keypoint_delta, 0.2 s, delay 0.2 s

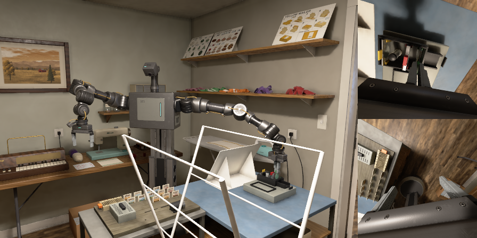R -576 361 1495, 0 100 0, -96 0 28, 110. L 640 561 1599, 1 100 1, 57 0 -82, 5. Base. Camera 1502, 0 14 99, 100 0 0

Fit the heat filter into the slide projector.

R500500500 L500524500496499504501499496 B500500500
